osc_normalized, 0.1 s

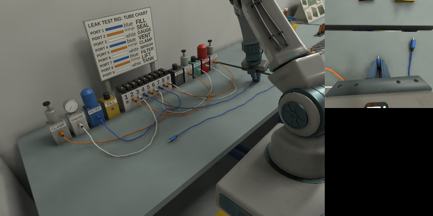R 422 -458 866, 3 -43 -90, -100 -8 0, 12. Base. Camera -41 506 1353, 68 -51 -52, -65 -75 -12

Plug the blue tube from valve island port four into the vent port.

[0.016, 0.018, 0.068, 0.000, 0.000, 0.000, 1.00, 0.000, 0.000, 0.000]
